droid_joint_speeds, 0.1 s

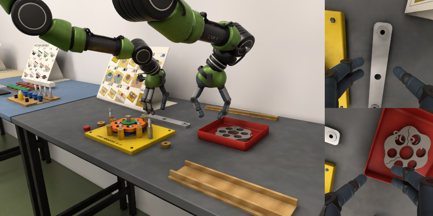R joints 6 26 52 34 -99 59, 578 -207 934, 0 1 -100, 42 -91 0, 42, tips 0 -30 146, 12 29 147, -12 29 147. L joints -20 19 57 -21 -39 -148, 607 53 899, 0 0 -100, 100 0 0, 50, tips 0 34 145, 12 -33 146, -12 -33 146. Torso joints 843. Base. Camera -124 -647 1202, 71 65 -29, 67 -74 -4

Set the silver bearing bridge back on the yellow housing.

[0.00, 0.00, 0.00, 0.00, 0.00, 0.00, 0.67, 0.000, 0.000, 0.000, 0.000, 0.000, 0.000, 0.000, 0.000, 0.000, -0.02, 0.01, -0.04, -0.03, 0.02, 0.05, 0.59, 0.000, 0.000, 0.000, 0.000, 0.000, 0.000, 0.000, 0.000, 0.000, 0.000, 0.000, 0.000, 0.00]
